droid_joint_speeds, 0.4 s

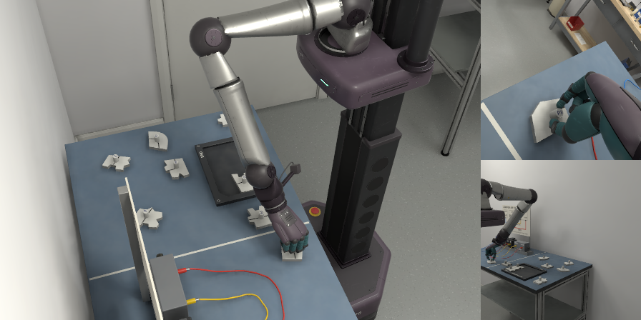R joints 7 93 38 97 -37 6 -74, 327 280 31, 0 0 -100, -31 95 0, 9, tips 15 30 124, 16 65 125, 6 43 73, -10 40 65, -22 39 59. Torso joints 965. Camera 854 1059 1378, -29 -61 -74, -90 43 0

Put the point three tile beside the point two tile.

[0.00, 0.00, 0.00, 0.00, 0.00, 0.00, 0.00, 0.93, 0.000, 0.008, 0.000, 0.005, -0.008, -0.002, 0.000, 0.000, 0.000, 0.000, 0.000, 0.000, 0.000, 0.000, 0.000, 0.000]
